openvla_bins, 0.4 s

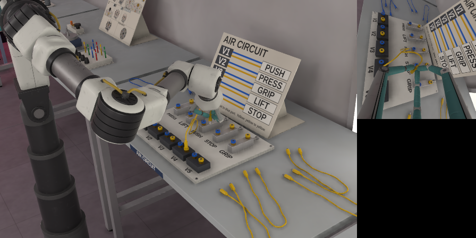R 110 -13 1593, 12 32 94, 99 -13 -8, 5, tips 0 -13 198, 5 5 198, -4 5 197. Base. Camera 902, -7 -88 -48

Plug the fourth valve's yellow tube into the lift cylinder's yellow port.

124 100 157 183 121 119 20 128 128 128 128 128 128 128 128 128 128 128 128
